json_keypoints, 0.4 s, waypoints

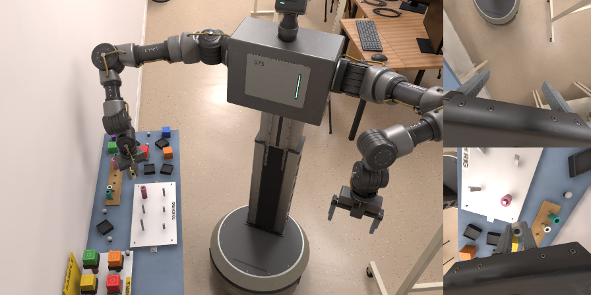R 365 -483 114, 0 0 -100, 85 -52 1, 20. L 465 351 371, 0 0 -100, 0 100 0, 110. Base. Camera 1271 253 1359, -67 -26 -70, -38 93 2
{"right": {"points": [364.7, -483.0, 233.6, 348.1, -473.0, 113.5, 382.3, -493.8, 113.7]}, "left": {"points": [464.9, 351.0, 491.4, 464.8, 416.1, 371.4, 464.9, 286.1, 371.4]}, "base": [0.0, 0.0, 0.000]}

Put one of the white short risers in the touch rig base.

{"right": {"points": [414.1, -330.4, 204.3, 405.9, -325.4, 84.2, 423.0, -335.8, 84.3]}, "left": {"points": [464.6, 351.4, 491.3, 464.6, 416.4, 371.3, 464.6, 286.4, 371.3]}, "base": [-0.1, 0.0, 0.000]}
